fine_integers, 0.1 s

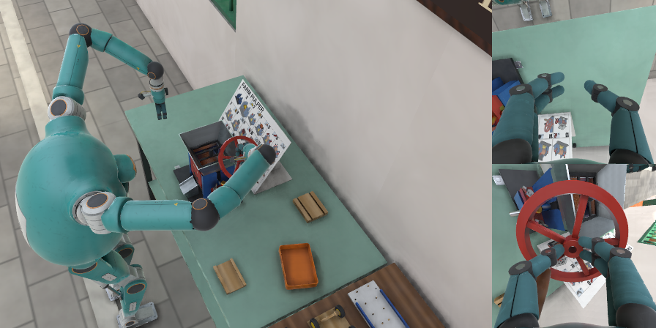R 567 -136 297, -1 65 -76, 13 75 65, 21, tips 0 -23 145, 12 14 146, -12 15 146. L 407 338 171, 0 0 -100, 17 99 0, 30, tips 0 24 145, 12 -22 146, -12 -23 146. Base. Camera 53 -1087 1581, 31 55 -77, 89 -45 4
56704,-13596,29726,-1818,-28915,-10769,2113,0,-2326,14452,1152,1449,14615,-1151,1544,14604,40732,33810,17140,-2697,-31254,45,2980,0,2434,14508,1151,-2243,14632,-1151,-2268,14650,0,0,0

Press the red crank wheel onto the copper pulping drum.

56053,-15005,28076,-3493,-26733,-13517,615,0,544,13068,1152,-870,13448,-1152,-749,13506,40775,33856,17236,-2702,-31273,38,2982,0,2439,14504,1151,-2182,14612,-1151,-2309,14639,23,5,2
